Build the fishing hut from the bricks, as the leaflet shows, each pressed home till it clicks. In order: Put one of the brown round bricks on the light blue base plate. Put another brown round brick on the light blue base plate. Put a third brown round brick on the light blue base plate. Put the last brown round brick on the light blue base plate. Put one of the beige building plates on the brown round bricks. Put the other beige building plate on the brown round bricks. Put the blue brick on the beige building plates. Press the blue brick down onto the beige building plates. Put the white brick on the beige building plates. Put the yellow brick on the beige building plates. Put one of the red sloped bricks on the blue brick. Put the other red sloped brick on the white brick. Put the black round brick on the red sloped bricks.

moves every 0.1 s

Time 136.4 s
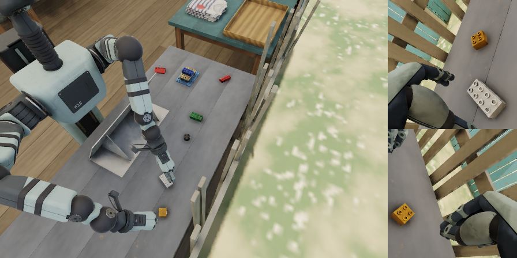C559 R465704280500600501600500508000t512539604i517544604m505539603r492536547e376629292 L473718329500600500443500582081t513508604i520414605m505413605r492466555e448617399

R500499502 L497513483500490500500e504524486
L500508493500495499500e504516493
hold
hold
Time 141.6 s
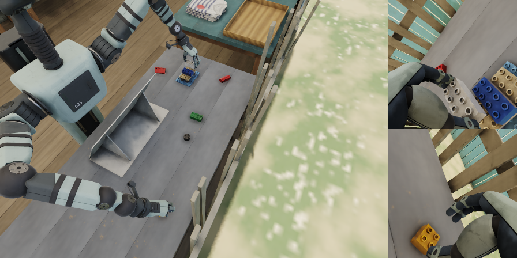C559 R472721293500600500600500508049t513508604i520570605m505570605r492534555e387637295 L498714493500600500412500548058t513494605i519423607m505424605r492465547e456611478

L497509509
hold
L499499499
hold
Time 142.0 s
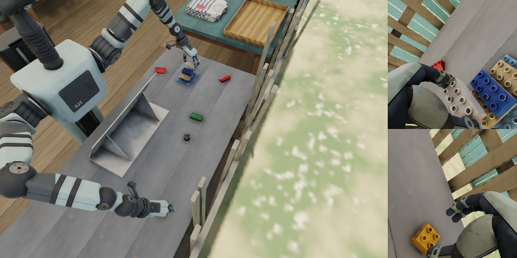C559 R472721293500600501600500508049t513508604i520570605m505570605r492534555e387637295 L498715494500600500412500548058t513494605i519423607m505424605r492465547e456613481

Lt499470495r500499500
hold
R499499499
L498499499
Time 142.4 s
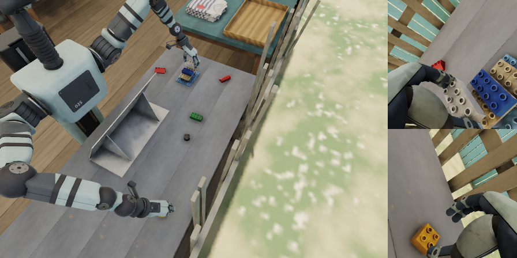C559 R473721293500600500600500508049t513508604i520570605m505570605r492534555e387637295 L498716495500600500412500548058t511494605i520423607m505424605r492464547e456613481

R498499499
hold
hold
hold
R497512499500501500500 L498501500500499500500t502470495i500508501
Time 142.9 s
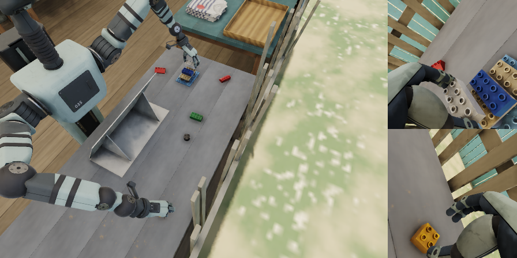C559 R472721292500600500600500508049t513508604i520570605m505570605r492534555e387637295 L497716494500600500412500548058t511494605i520423607m505424605r492464547e456613481

R496523498500502500500t500503500i500498500m500498500 L497504501
R497526498i500499500m500499500 L497510500500499500500
R499518499t500510500i500496500m500496500r500500499 L498513500
R499510500t500501500i500499500m500499500r499500500 L499512499
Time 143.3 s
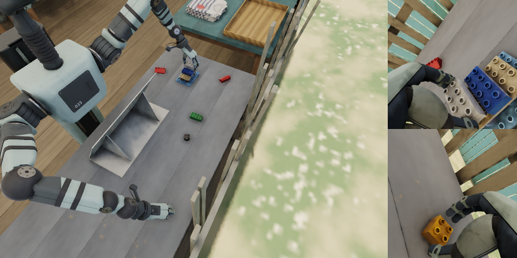C559 R472730292500600501600500506044t513512604i520569605m505569605r492534555e388642295 L497719495499600500411499546058t512494605i520422607m505424605r492464547e457615482

R499505501t500503500i500496500m500496500r499500500 L498507498
R498502500t500503500i500495500m500495500r500500501 L498503498
L498502498
Rt500504500i500495500m500495500 L499502498
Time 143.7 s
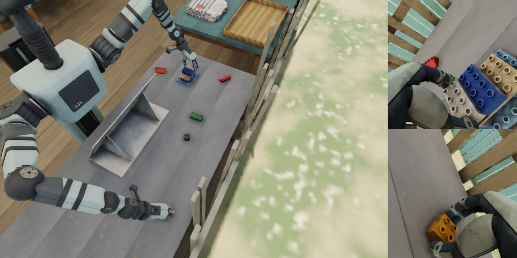C559 R472731292500600500600500506035t513516604i520564605m505564605r491534556e388643294 L497722494500600500411500546058t512494605i520422607m505424605r492464547e457617483

Rt500504500i500495500m500495500 L500502499
Ri500495500
Rt500504500i500495500m500495500
Rt500506499i500497499m500497499r500500499
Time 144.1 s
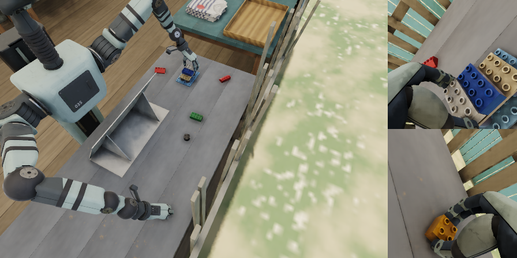C559 R471731292500600500600500506029t513518605i520559606m505560605r492534556e388643294 L497723494500600500411500546058t512494605i520422607m505424605r492464547e458617483

Rt501518495i499492498m500493497r500500498 Lt503470495i499508501
Rt503529489i498487496m499488495r500500497 L499500500t503465492i499511500m500523495
Rt503530489i498486496m499487495 L498503500t504460489i499515500m500526494
Rt503530489i498484496m499485495r500500498 L498507500t504458488
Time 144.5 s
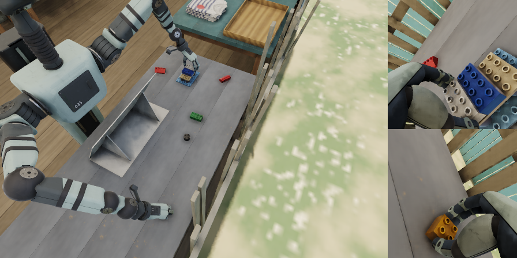C559 R471731292500600500600500506026t513521604i520559605m505559605r492534553e388643294 L497723494500600500411500546058t512494605i520423607m505424605r492464547e458618483

Rt503529489i498484495r500500498 L498511500m499527494
Rr500500498 L499514500
Rr500500498 L499514500i499516501m499524495
hold
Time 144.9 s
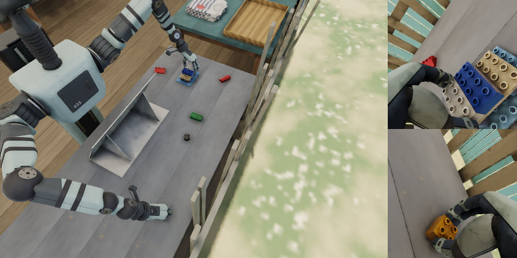C559 R471731292500600501600500506025t513520604i519558605m504558605r492534551e389643295 L497725494501600500412500547057t512494605i519424607m504425605r492464547e458619484

Rr500500498
hold
R501498501 L498509501t503467494i499512501m500518498
R501492501t502530488r500501498 L498505501t501488500i500504501m500506500
R501484500499501500500 L498500501t500501500i500499500m500500501
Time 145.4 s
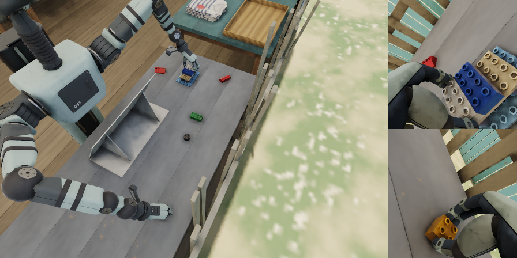C559 R471730292500600501600500506025t513520604i519559605m504558605r492534548e389643295 L497724493500600500412500547059t512495605i519422607m504424605r492464547e458619484

R499476500499504500500 L499500500m500499500
R498471501500509500500e491484499 L498500501
R498464500500516500500i499484495r500501499 Lt500499500i500499500m500499500
R498460500500521500500 L497499501t500501500i500498500m500497500
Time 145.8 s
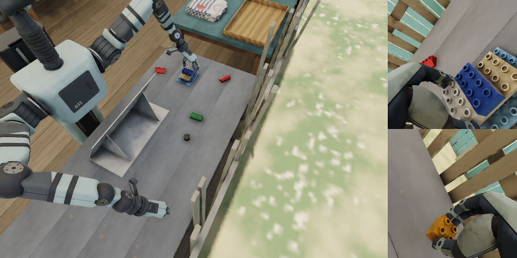C559 R471717291500600500599500489025t513520604i519559605m504558605r492535547e385636294 L497724494500600500411500546063t512498604i519422607m504423605r492464547e458619484

R499455500500525500500 L498497500t500505500i500495499m500494500r500501502
R499454500500526500500 L499494500t501511499i500491498m501491500r500501504
R499459500500524500500 L499488499t501508500i501490497m501494500r500501504
R499467500500520500500 L499483497500501499500i501493498r500501505
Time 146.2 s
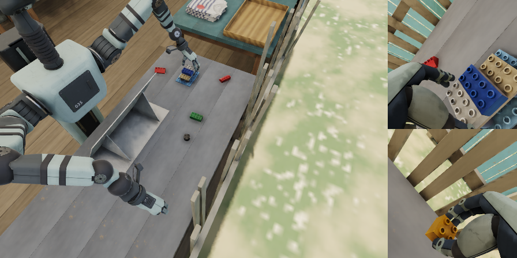C559 R471700292500600500590500456025t513520604i519558605m504558605r492536547e385624299 L497721494500600500411500546081t513508604i520414605m505415605r492465551e458617483

R499482500500511500500 L496479487500507499500t500500501r500501504
R499493500500504500500 L492478475500514500500r500501504
L489480460500521500500
L488483449500525500500t500499500
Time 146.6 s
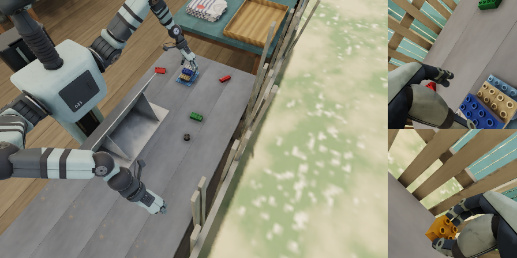C559 R471697292500600500586500450025t513520604i519558605m504558605r492536547e386621302 L494713481500600500424500565081t513507604i520411604m505415605r492466555e457610476

L486485445500528500500
L486486445500528500500
L486487444500528500500
L486488444500528501500
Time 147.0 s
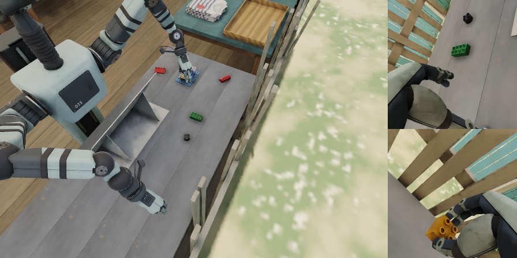C559 R471697292500600500587500450025t513520604i519558605m504558605r492536547e386621302 L489708458501600501456500590081t513506604i520411604m505415605r492466555e457604462

L488489450499525501500i500501500
L490490459499521500500i500502501
L493494477500512500500i500502501
Li500502501
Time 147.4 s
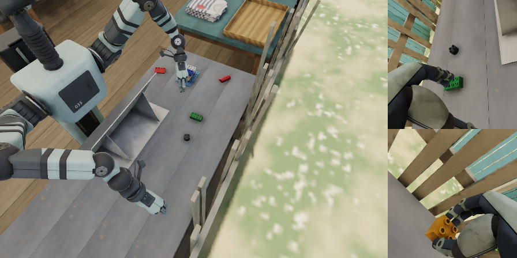C559 R471697292500600500587500450025t513520604i519558605m504558605r492536547e386621302 L486705444500600501479499598080t513506604i520413605m505415605r492466555e456601451

Li500503500
hold
L500499500i500501500
hold
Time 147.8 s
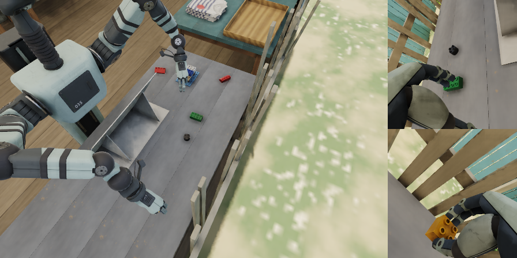C559 R471697292500600500587500450025t513520604i519558605m504558605r492536547e386621302 L486705444500600500479500598079t513506604i520415605m505415605r492466555e457602451

hold
R499501499
hold
hold
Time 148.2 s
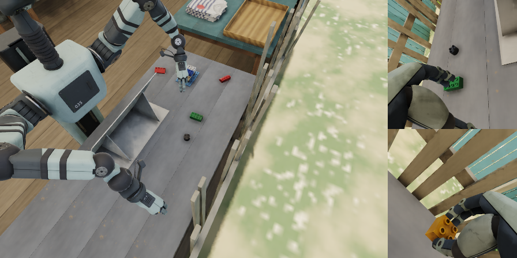C559 R472697292500600500587500450025t513520604i519558605m504558605r492536547e386622301 L486705444500600500479500598078t513506604i520416606m505415605r492466555e457601451

hold
B499502502
B496509510
B490519521
L499500504499500500500 B485529533
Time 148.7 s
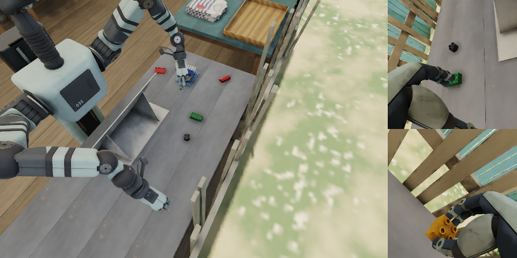C559 R475698297500600501588500452025t513520604i519558605m504558605r492536547e389621306 L485704450500600501476499597078t513506604i520416606m505415605r492466555e456601458

B479537544
B475545553
L499500501 B471551561
R498499501 B469556566
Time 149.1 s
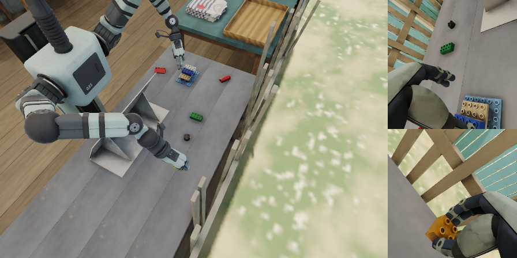C559 R491697337500600500594500466025t513520604i519558605m504558605r492536547e405621332 L479704489500600500462500593078t513506604i520416606m505415605r492466555e448601492

B467558569
B465560572
Rt501529488 B464561573
L498499500 B466559570
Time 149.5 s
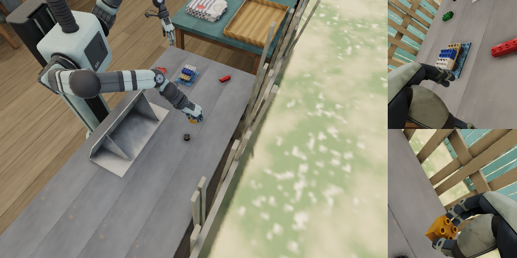C559 R504697393500600500599500486025t512520604i519558605m504559605r492536547e420621370 L460705540500600500444500583078t513506604i520416606m505415605r492466555e430601536

B469555565
B472549559
B475544553
B480536543
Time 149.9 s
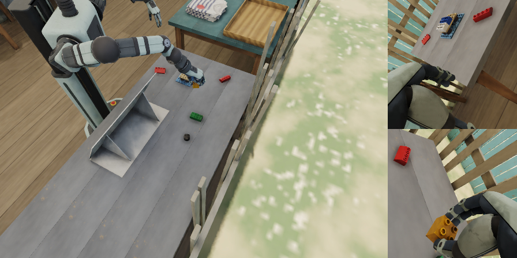C559 R505697443500600500600500503025t511520604i519558605m504559605r492536547e427622405 L437705580500600500430500572078t513506604i520416606m505415605r492466555e408601570

B485528533
Rt504529489i499485496m500485494 B490518521
B496508509
hold
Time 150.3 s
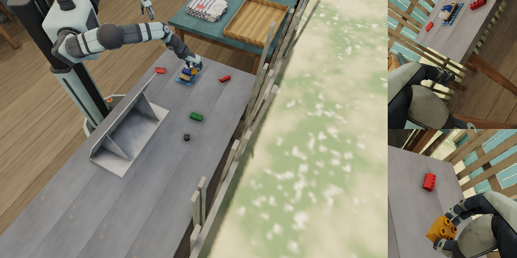C559 R503697463500600500599500510025t511520604i520558605m505559605r492536547e428622419 L425705594500600499426501567078t513506604i520416606m505415605r492466555e397601582

hold
hold
hold
hold
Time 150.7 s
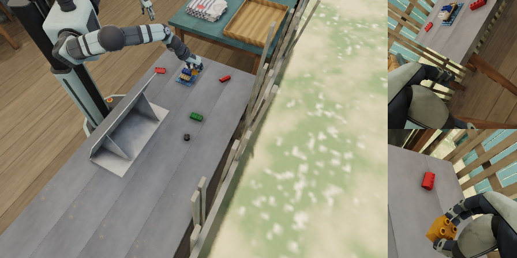C559 R503697461500600500599500510025t511520604i520558605m505559605r492536547e428621419 L426705593500600500426500567078t513506604i520416606m505415605r492466555e397602582

hold
hold
Rt505530489i498485495
hold
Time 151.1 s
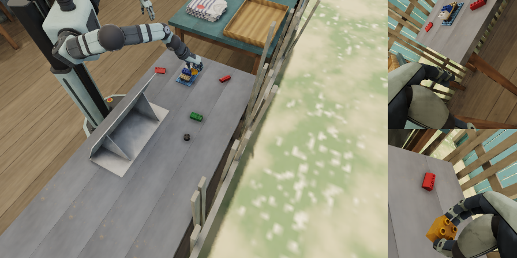C559 R503697462500600500599500510025t511520604i520558605m505559605r492536547e428621419 L426705593500600500426500567078t513506604i520416606m505415605r492466555e397602582

hold
R491506509500508500500
R482513519500516500500
R475520529500524500500
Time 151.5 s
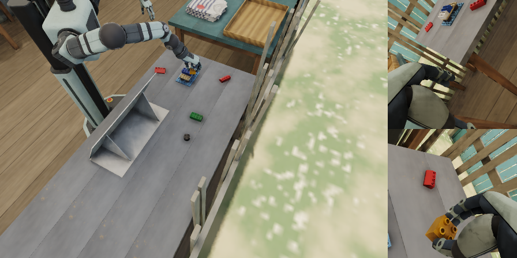C559 R500700465500600500600500500025t512520604i519558605m505558605r492536547e429621423 L426705593500600500426500567078t513506604i520416606m505415605r492466555e397602582

R472524533500528500500
R472525532500527499500
R475524527500524499500
R482522518500518500500
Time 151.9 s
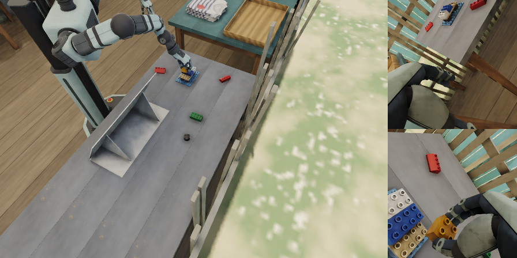C559 R489710478501600500593500463025t512520604i519558605m505558605r492536547e434625443 L426705594500600500426500567078t513506604i520416606m505415605r492466555e397602582

R490519509500511500500
R496512502500505500500
hold
hold
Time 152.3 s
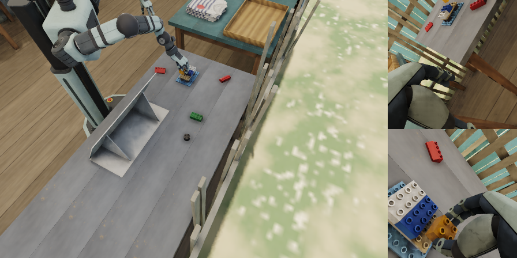C559 R487716481500600500589500454025t512520604i519558605m505558605r492536547e435629449 L426705593500600500426500567078t513506604i520416606m505415605r492466555e397601582

hold
hold
hold
R497502500
R496505500500499500500
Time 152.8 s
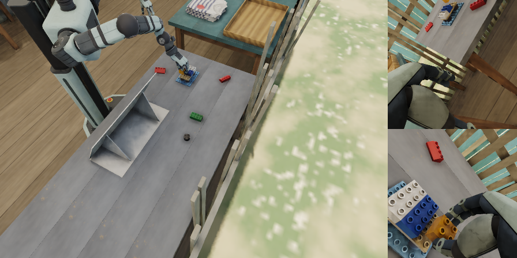C559 R486716481500600500589500454025t512520604i519558605m505558605r492536547e435629449 L426705593500600500426500567078t513506604i520416606m505415605r492466555e397602582

R497510500
R498514500
R499513501
R500508502
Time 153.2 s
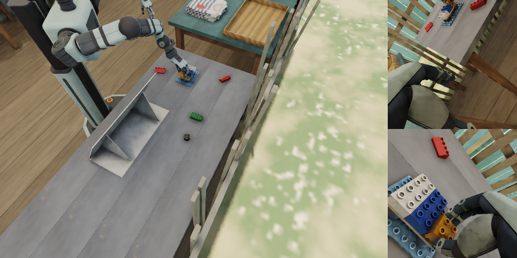C559 R486721482500600500589500455025t512520604i519558605m505558605r492536547e436632450 L426705593500600500426500567078t513506604i520416606m505415605r492466555e397602582

R500504501
R500503500
R500503499
R500503499
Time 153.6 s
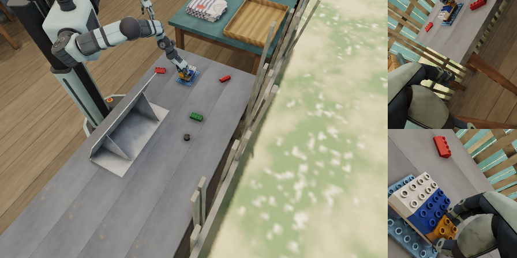C559 R486723482500600500589500455025t512520604i519558605m505558605r492536547e436634451 L426705593500600500426500567078t513506604i520416606m505415605r492466555e397602582

hold
hold
R499503499
R499506499
R499509499
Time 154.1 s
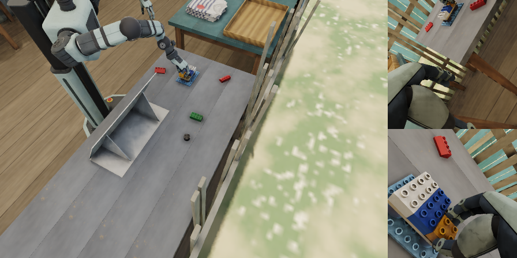C559 R486723482501600500589499455025t512520604i519558605m505558605r492536547e436634451 L425705593500600500426500567078t513506604i520416606m505415605r492466555e397602582

R499511499
R499510499
hold
hold
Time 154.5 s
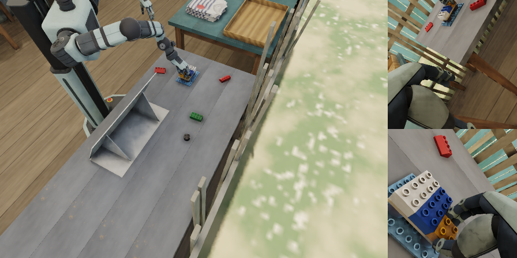C559 R486724482501600500589499454025t512520604i519558605m504558604r492536547e437635452 L425705593500600500426500567078t513506604i520416606m505415605r492466555e398602582

R498504499t502516496i499493498m500493497 L510500487
R498501499t500501500i500500501m500500501 L519500474
R499501499t500499500i500501500m500501500 L525499465
R499500499t500499500 L525499462
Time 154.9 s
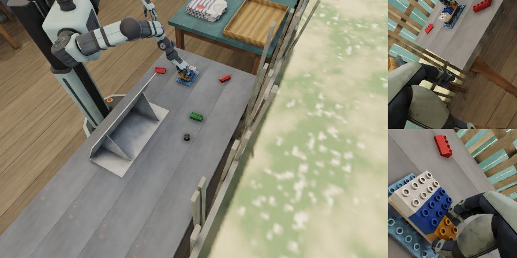C559 R487724482500600500589500455029t512518605i519559606m504559605r492536547e436635451 L432705585500600500426500567078t513506604i520416606m505415605r492466555e401601576

L525499461
R498498500t500500499i500501500m500501500 L525499461
R498496500t500496500i500505500m500505500 L524499464
R498493500t501491500i500510500m500510500r500499504 L520499469
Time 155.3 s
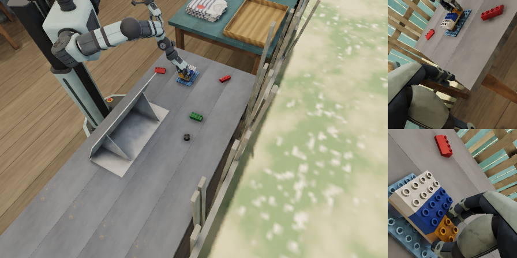C559 R486724482500600500589500455032t512516604i519561605m504561605r492536547e436634452 L443705570500600500426500567078t513506604i520416606m505415605r492466555e406600565

R498487500r500498505 L512499481
R494482502500499500500t500499500i500502500m501502500r500498506e498492495 L503499493
R478482509500495500500t500499500i501501500m501501500r500499505e494483498
R461487516500491500500t500497500i501504500m501504500e490477504
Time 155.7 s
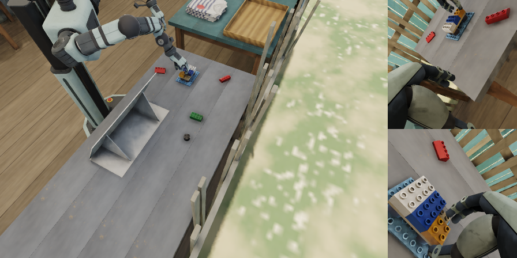C559 R483718484500600500590500457044t513511604i519568605m505568605r492533553e435630451 L446705565500600500426500567078t513506604i520416606m505415605r492466555e407600562

R449494521500488500500t500492500i500509500m500509500r500500502e490479510
R444499524500486500500t500490500i500511500m500511500e488481519
R445503524500486500500t500489500i500511500m500511500r500500501e488485524
R451506521500488500500t500488500i500511500m500511500
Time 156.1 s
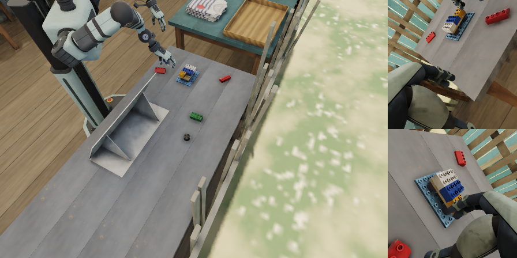C559 R461717493501600500597499475065t512501605i520579605m505579605r492533555e430621458 L446705565500600500426500567078t513506604i520416606m505415605r492466555e407600562

R466512515500492501500i500506500
R480515509500495501500i500503499
R491511504501497500500i500501500
hold
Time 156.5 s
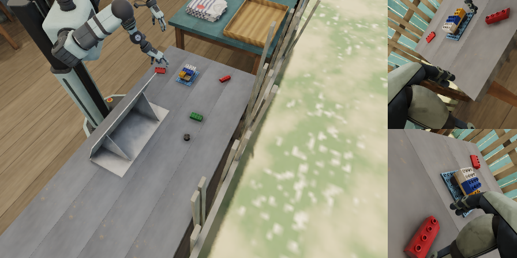C559 R451722498500600500599500484080t513493604i520586605m505586605r492534555e429623464 L446705565500600500426500567078t513506604i520416606m505415605r492466555e407600562

hold
hold
R499512498500497500500
R499524498500494500500t500503500i500499500m500498500
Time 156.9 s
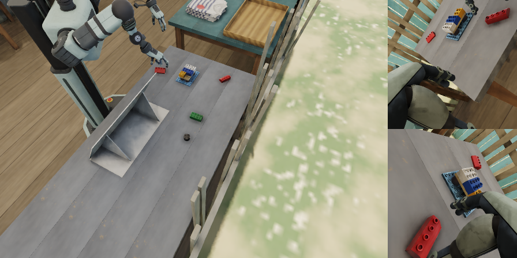C559 R451723498501600501599500486080t512493604i520587605m505586605r492534555e429624464 L446705565500600500426500567078t513506604i520416606m505415605r492466555e407600562

R499526498i500496500m500496500
R500519500500498500500t500508502i500497501r500500499
R500511500t500501500i500499500m500499500r500501500
R499505499t500504500i500497500m500497500r500501500
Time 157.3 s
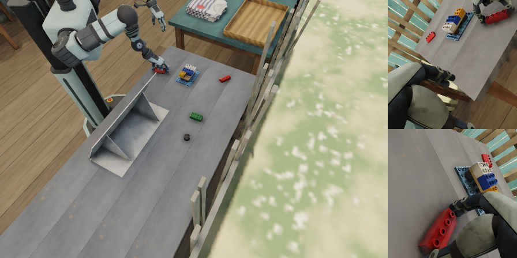C559 R451732498500600500599500490073t513498605i520585606m505583605r492534555e431630466 L446705565500600500426500567078t513506604i520416606m505415605r492466555e407600562

R499501499t500501499i500498499m500494500r500500501
R499501499t500502499i500500499
R499500499t500504499i500503498m500495500
Rt500505500i500503498m500495500
